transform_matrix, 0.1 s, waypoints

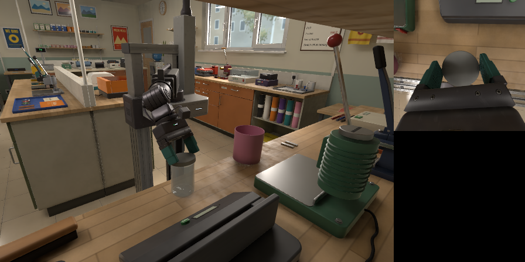R 558 -256 130, 59 13 -80, 22 -98 0, 77. Camera 1009 -558 414, -74 57 -36, 61 79 2
matrix: 0.778 0.216 0.590 0.558 0.173 -0.976 0.129 -0.256 0.604 0.002 -0.797 0.130; gripper: 0.077

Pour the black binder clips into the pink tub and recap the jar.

matrix: 0.796 0.215 0.566 0.561 0.177 -0.977 0.123 -0.256 0.579 0.002 -0.815 0.126; gripper: 0.067
